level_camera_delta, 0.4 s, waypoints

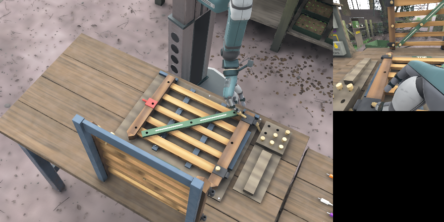R 310 1294 825, 53 72 -45, -64 0 -77, 14, tips 15 26 124, 16 67 125, 6 43 74. Base. Camera 1397, 0 85 53, 100 0 0

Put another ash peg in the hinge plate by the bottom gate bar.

R500540500501499502501t500500500i500500500m500500500 B500500500
